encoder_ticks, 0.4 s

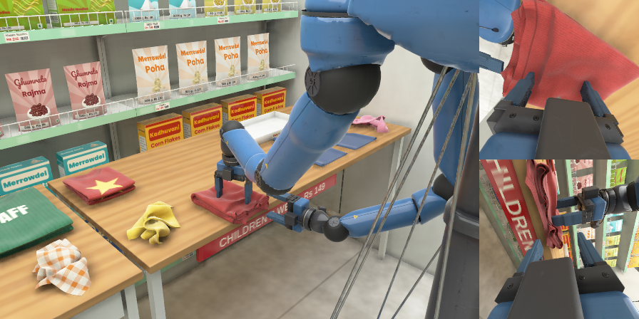R joints -39 -19 90 -116 -38 31, 462 -61 827, 99 10 0, 0 0 100, 70. L joints -25 35 63 0 -97 134, 587 -15 825, 0 0 -100, 94 34 0, 94. Torso joints 657. Base. Camera -257 768 1454, 66 -64 -40, -70 -72 -1
1599,1835,3069,729,1616,2406,70,1769,2444,2759,2045,941,3578,94,657,0,0,2048

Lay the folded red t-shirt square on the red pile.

1620,1855,3054,718,1637,2413,70,1769,2444,2758,2045,942,3578,94,657,0,0,2048
